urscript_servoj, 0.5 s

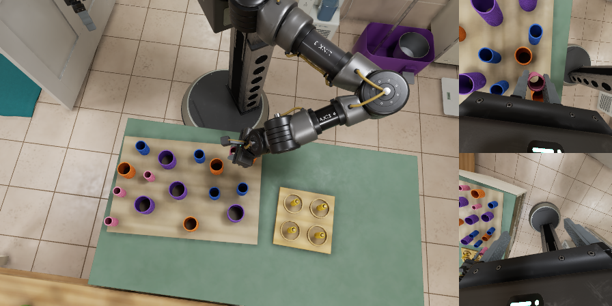R joints 134 -9 -108 86 -67 45 -172, 453 59 428, 0 0 -100, 0 -100 0, 110. L joints 86 120 -108 132 -52 -1 -122, 211 506 143, 30 -25 -92, -64 -77 0, 27. Torso joints 876. Camera 363 748 1101, -14 -25 -96, -91 41 3
servoj([2.3458, -0.1591, -1.8841, 1.5012, -1.1655, 0.7927, -3.0091]) # right
rq_move(0) # right
servoj([1.4996, 2.0957, -1.8926, 2.3088, -0.9115, -0.0145, -2.1325]) # left
rq_move(192) # left
set_torso([0.876])

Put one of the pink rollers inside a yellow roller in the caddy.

servoj([2.3466, -0.1600, -1.8850, 1.4993, -1.1658, 0.7941, -3.0106]) # right
servoj([1.4982, 2.2421, -1.8880, 2.1765, -0.8679, 0.0046, -2.0138]) # left
rq_move(213) # left
